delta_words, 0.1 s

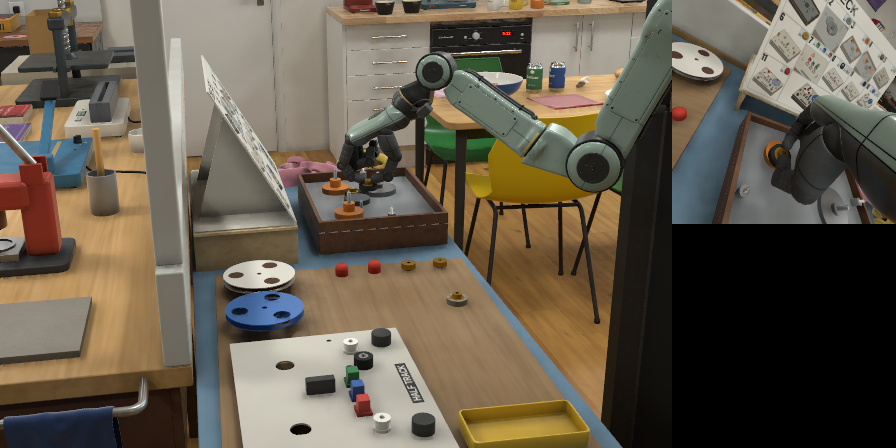R 50 531 1705, -4 100 0, -98 -4 17, 2, tips 22 40 128, 24 69 130, 8 54 76, -14 52 68. Base. Camera 656, -1 34 94, 100 2 0

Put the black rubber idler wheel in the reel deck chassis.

R left 8 down 5 away 47 cw 1 close 2t501509496i501493496m500500500r500500500 B500500500
